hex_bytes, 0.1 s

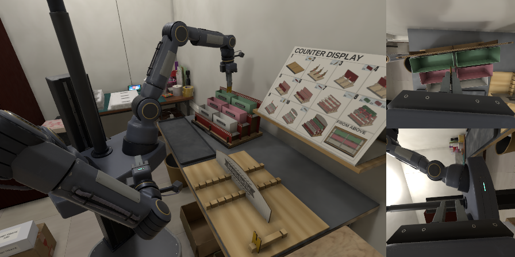R -190 394 509, -36 0 93, 0 100 0, 22. L 195 315 1109, 10 99 3, 32 0 -95, 3. Base. Camera 585, -2 47 88, 100 4 0

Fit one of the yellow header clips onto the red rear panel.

800800800800800800CC28426CB7E880D82478CFFF800800800
